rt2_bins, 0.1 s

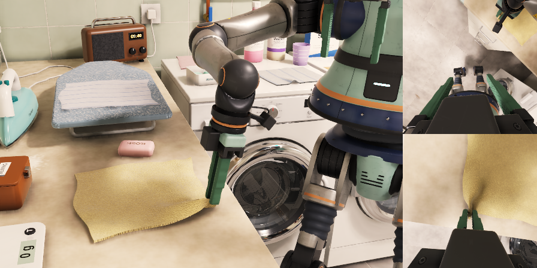R 556 -206 33, 11 -14 -98, -63 -77 4, 10. L 345 -38 282, 0 0 -100, 0 -100 0, 80. Camera 1206 145 472, -80 -46 -39, -50 86 1

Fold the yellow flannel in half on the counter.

0 128 128 128 127 128 128 237 128 128 128 128 128 128 0
